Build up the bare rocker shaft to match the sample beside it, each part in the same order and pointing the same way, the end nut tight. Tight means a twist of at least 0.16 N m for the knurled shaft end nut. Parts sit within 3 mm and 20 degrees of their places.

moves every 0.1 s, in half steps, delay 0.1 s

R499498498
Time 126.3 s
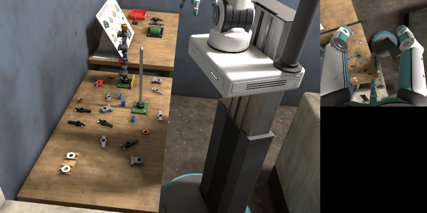C536 R553618606500600500528500404158t500410647i585472647m553573647r447573647l415472647e562503519

R494506492500498500500t500504500i496501500m498497500r502497500l504501500
R487518479500496500500t500507500i493502500m496494500r504494500l507502500
R475532463500492500500t500510500i491503500m494492500r506492500l509503500
R462540447500488500500t500510500i491503500m494492500r506492500l509503500
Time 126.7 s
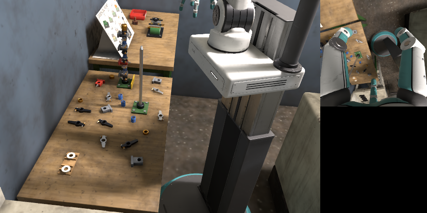C536 R551621603500600500530500405152t500416647i580474647m550568647r450568647l420474647e561503519

R446542433500484500500t500508500i490503500m494492500r506492500l510503500
R430540423500478500500t500506500i490503500m494492500r506492500l510503500
R420534417500472500500t500505500i490504500m494491500r506491500l510504500
R417522416501468502500t500506500i490504500m494491500r506491500l510504500
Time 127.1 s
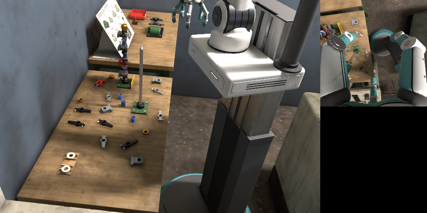C536 R538630589501600500544500410128t500427647i568478647m542558647r458558647l433478647e559502515

R412510415501466502500t500507500i490504500m493491500r506491500l510504500
R408504412498464501500t500508500i489503500m493491500r507491500l510503500
R408502412498462501500t500508500i489503500m493491500r507491500l511503500
R409502414499460503500t500508500i489503500m493491500r507491500l511503500
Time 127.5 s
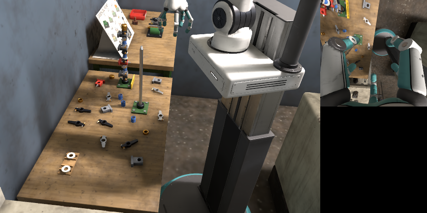C536 R519633570501600500566500425104t500435647i555482647m534547647r466547647l445482647e557501507

R415510413499460503500t500508500i489504500m493491500r507491500l511504500
R420520413498460501500t500508500i489504500m493491500r507491500l511504500
R429536413498460501500t500509500i489504500m493491500r507491500l511504500
R438554413496462502500t500510500i489504500m493490500r507490500l511503500
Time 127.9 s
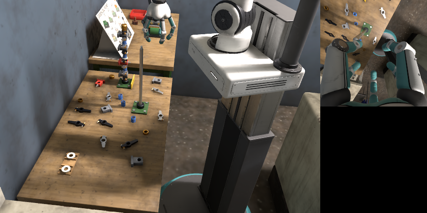C536 R501636551501600501585500448079t500446647i542486647m526536647r474536647l458486647e554501504

R450572415496466502500t500511500i489503500m493490500r507490500l511503500
R464584420498470501500t500511499i494502499m497495499r504495499l506502499
R475592428499474503500t500511499i494502499m497495499r504495499l506502499
R483598435499476503500t500511500m498497500l504502500
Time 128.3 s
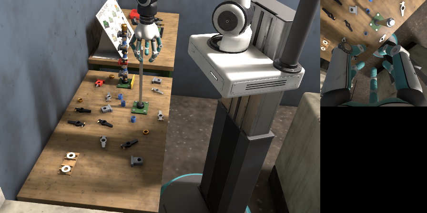C536 R491653533501600501596499471054t500459647i531490647m519526647r481526647l468490647e541504507

R492604439499480503500t500506500i499500500m499499500r500499500l501500500
R498606443498482501500t500507498i488504496m492490496r507490496l512504496
R503608449498482501500t500501500i499500500m499499500r501499500l502500500
R507610456499484503500t500502500
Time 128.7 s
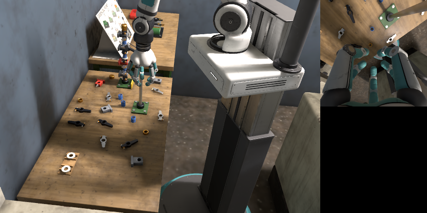C536 R489676519501600500599499486038t500469646i524492645m515520645r485520645l476492645e519514510

R509606464499484503500t500509497i490503495m494491495r506491495l511503495
R510598470499480503500t500500501i502499501m501502501r498502501l498500501
R514592475499476503500t500501500i499500500m499499500r500499500l501501500
R515590477500476500500t500497502i507498503m505506503r496506503l492498503
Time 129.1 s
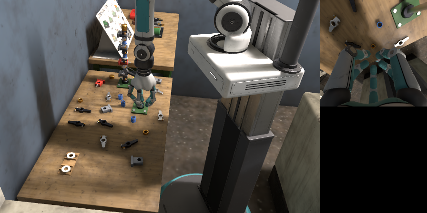C536 R490698512500600500600500500033t500472646i522493644m513519645r486519644l478493645e498532511

R514586479500478500500
R513570487499482503500
R512548494499486503500
R508524498m500501500
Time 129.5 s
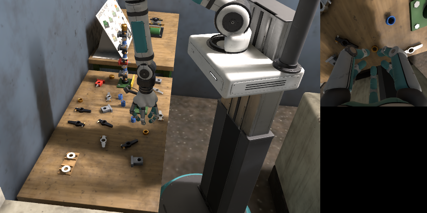C536 R493716508500600500599500516040t500471647i527491646m517523647r484523646l473491647e486550510

R504510500500498500500
hold
hold
hold
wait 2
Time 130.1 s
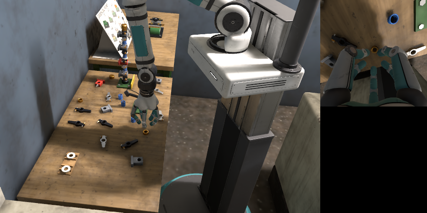C536 R494718508500600500598500518041t500471647i527491646m517523647r483523646l473491647e484554510

R503496501
hold
hold
R503502501
R503520501
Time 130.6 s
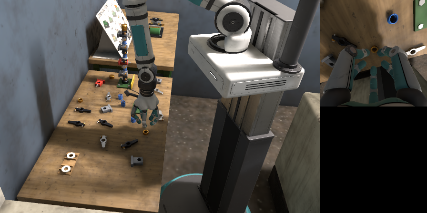C536 R494718508500600500598500518041t500471647i527491646m517523647r483523646l473491647e484554510

R502540504
R502550504
R502548504501498502500
R502542504
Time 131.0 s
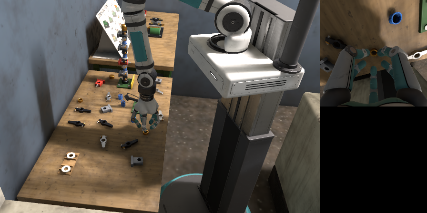C536 R494725508501600500598499518041t500471647i527491646m517523647r483523646l473491647e481562511

R501536502
R501526502
R500514500
R503506501
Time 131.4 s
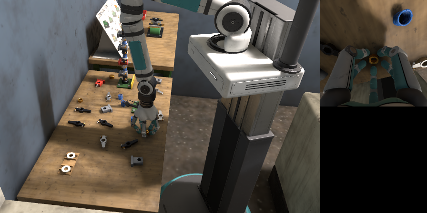C536 R494734509500600500598500519041t500471647i527491646m517523647r483523646l473491647e479570511

hold
hold
hold
Rt500504500i497501500m498497500r502498500l503501500
Rt500505500i496501500m497496500r502497500l505502500
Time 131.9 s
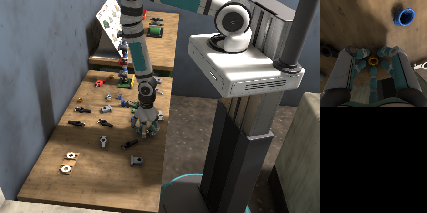C536 R494734509500600500598500518041t500471647i527491646m517523647r483523646l472491647e479571512

Rt500505500r503496500
Rt500505500i496501500m497496500r502496500l505502500
Rt500505500i496501500m497496500r503496500l505501500
Rt500505500i496502500m497496500r503496500l505501500
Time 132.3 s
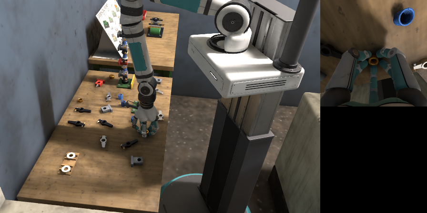C536 R494734509500600500598500518029t500478647i523492646m513519647r486519646l478493647e479571512

Rt500505500i496502500m497496500r503496500l505501500
Rt500505500i496502500m497496500r503496500l505502500
Rt500500499i495501500m500499500r500500499l503501500
Rt500502499i499500500m499498499r501498499l502501499
Rt500507497i494502497m495493496r505493496l507503496
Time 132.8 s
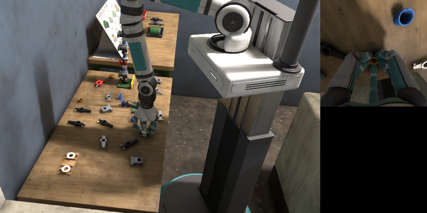C536 R494734509500600500598500518023t500481647i518494647m512516648r488517647l482494648e479571512

Rt500511495i489503493m492488493r508488493l513504493
Rt500513494i485505491m489486491r510486491l516505491
hold
Rt500512494i486504492m490486491
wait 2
R502486499t500510495i487503493m491488492r509489493l513505493
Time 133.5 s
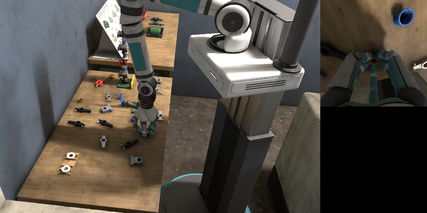C536 R494734509500600500598500518020t500483647i517495646m511515647r489515646l483494647e479571512

R502470499i489502494m491489493r509490494l512504493
R496448502t500509495m492489493r508490494l511504494
R488430506t500508496i490502495m492490494r508491494
R473408514r507491494l510504494
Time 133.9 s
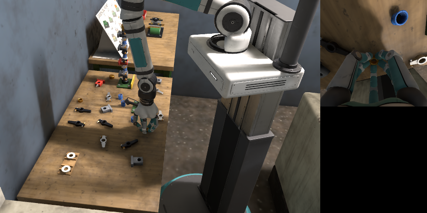C536 R494728509500600500598500518020t500483647i518495646m511515647r489515647l483494647e481565511

R464392518i491502495m492491494r507491495l510504495
R461388524l510503495
R463390528499498498500
R463390532i491502496m493491494
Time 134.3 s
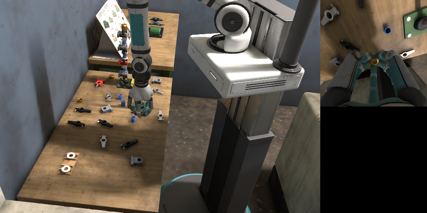C536 R486706512499600500598500518021t500483647i518495646m511515647r489516647l483495647e491542511

R464392539500498500500
R466394544t500507496r507492495l509503495
R470394547
R473394548499498498500
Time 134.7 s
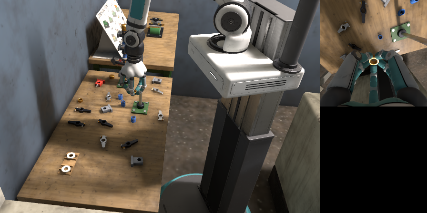C536 R478683520499600500598501520021t500482647i518495646m511515647r489516647l483494647e508523512

R479394551
R483396556502498499500
R489400562
R501408573500498500500
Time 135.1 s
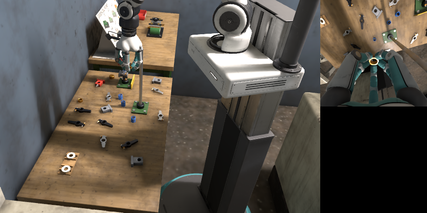C536 R473659532500600500598500521021t500482647i518495646m511515647r489516647l483494647e524511511

R516422584
R536448580
R551474570
R549498549501498497500
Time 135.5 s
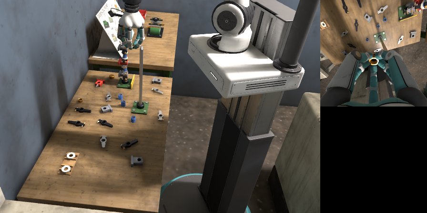C536 R476643548499600500598501522021t500482647i518495646m511515647r489516647l483494647e536506512

R537510528
R522512513
R512506505
R504502500
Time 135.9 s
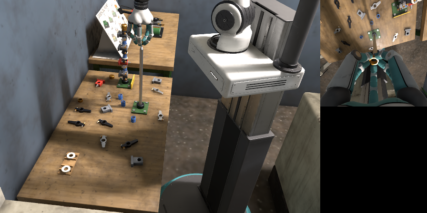C536 R484644556500600500597500523021t500482647i518495646m511515647r489516647l483494647e539506514

hold
hold
hold
hold
R502508499
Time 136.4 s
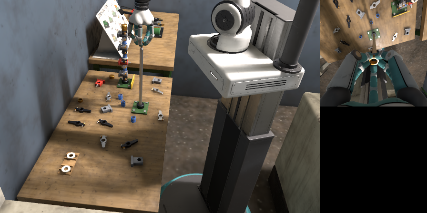C536 R485644556500600500597500523021t500482647i518495646m511515647r489516647l483494647e539506514

R503516501t500506497i492501496m493492495r505492495l508503496
R503518501t500506498m494493496r505493496l507503497
R502518499i493501496
R502518499
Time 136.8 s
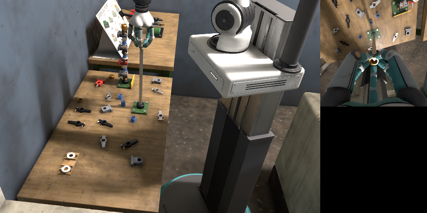C536 R485647556501600500597499523021t500482647i518495646m511515647r489515647l483494647e537507516

R502520499t500506497m494494496r505494496
R502524499501500502500i493501497l507502496
R502530499497500504500
R502530499489500510500
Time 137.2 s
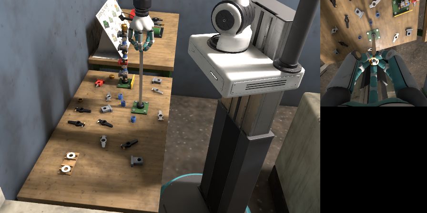C536 R485652557500600500597500523021t500482647i518494646m511515647r489515647l483494647e534509518

R504530500480500517500
R505532502475500522500i493501497r504494497l505502498
R505532502475500522500
R505532502475500522500
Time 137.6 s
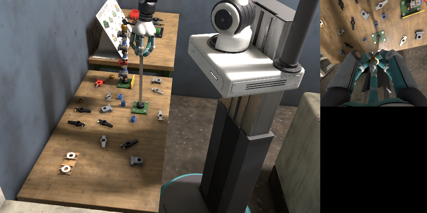C536 R485659557490599488597513522021t500482647i518495646m511516647r489516647l483495647e532512526

R506534499475500522500
R506536499473500522500m495495497r504495497l507502496
R504538500473500522500
R504538498473500522500
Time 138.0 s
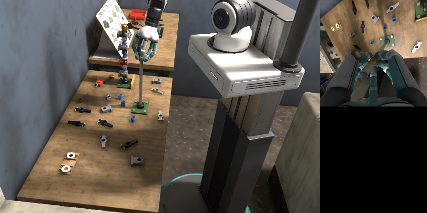C536 R486665557475592470593532518021t500481648i518494646m511515646r489514646l482493648e531518537

R504540498477500521500i495502498m497496499r504497499l508505496
R501546497485500514500
R500554496
R503568496
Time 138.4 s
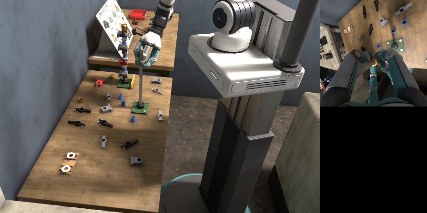C536 R486673557463582456588546512022t500480648i518494646m511515647r488515647l482493648e530528550

R503580496
R503586496
R504586498
R504584498
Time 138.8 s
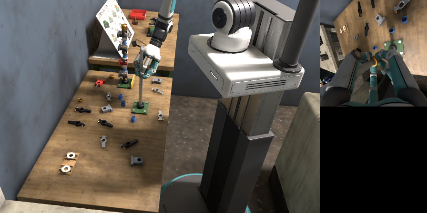C536 R486689557462581456588547512022t500480648i518494646m511516647r489515647l482493647e525541559

R504582498
R501584497
R501584497
R502574499t500508496i495500498m496494497r503495497
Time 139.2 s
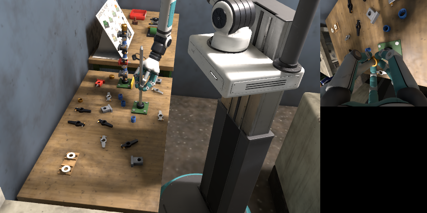C536 R486707557462581456588547511022t500480648i518494646m511515647r489515647l482494647e521557565

R502562499
R500544500
R501528502t500506497i496501499m498496498r503497498l506502497
R501514502t500502499i499500500m499499499r501499500l502501499
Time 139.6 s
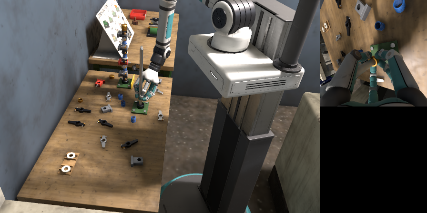C536 R486721557462581456588547512022t500480648i518494646m511515647r488515647l482494648e519570569

R500504500t500499500i501500500m500501500r500501500l500500499
Rl499500500
R502500499t500499500i501500500m501501500r500501500
Ri501500500r500501500
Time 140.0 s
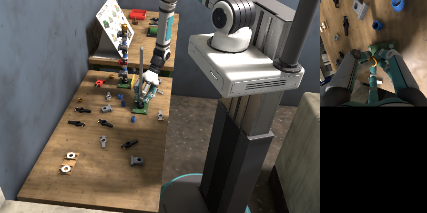C536 R486723558462581456588547511025t500478648i519493646m511516647r487516647l480493648e519572569

Rt500497500i503499500m502502500r498503500l498499500
Rt500494499i507498500m504505500r497505500l494498499
Rt500493499i509497501m505507500r496507500l491498499
Rl494499499
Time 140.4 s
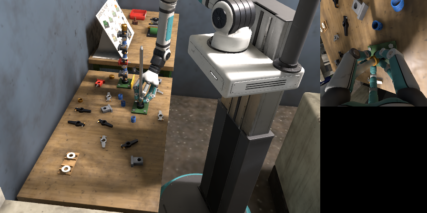C536 R486723558462581456588547511031t500475648i522492646m513519647r486518647l478492648e519572569

Rt500498499i503499500
R499498498m501501500
R498498496
Ri500501500
